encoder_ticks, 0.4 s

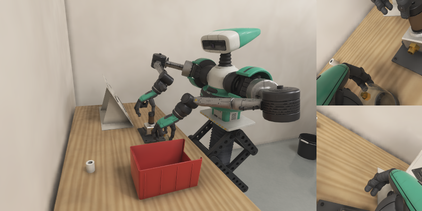R joints 110 34 -103 119 62 -88 104, 466 -57 137, 0 0 -100, 96 -29 0, 52, tips 18 12 125, 24 79 126, 7 78 125, -10 40 66, -21 39 59. L joints 109 63 -113 134 54 -55 61, 423 124 82, -1 1 -100, -92 39 1, 47, tips 15 -16 124, 24 -78 125, 6 -77 125, -10 -43 56, -22 -42 51. Torso joints 260. Base. Camera 719 833 511, -32 -89 -33, -94 33 4
3301,2434,876,3402,2749,1047,3229,52,18,12,125,24,79,126,7,78,125,-10,40,66,-21,39,59,3287,2760,757,3568,2660,1420,2737,47,15,-16,124,24,-78,125,6,-77,125,-10,-43,56,-22,-42,51,260,0,0,2048

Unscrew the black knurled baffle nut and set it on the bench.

3302,2444,878,3426,2749,1040,3238,50,6,14,124,24,79,126,7,78,125,-10,40,66,-21,39,59,3288,2757,758,3569,2660,1417,2739,32,17,-40,119,23,-65,123,6,-65,122,-10,-42,56,-21,-41,51,260,0,0,2048
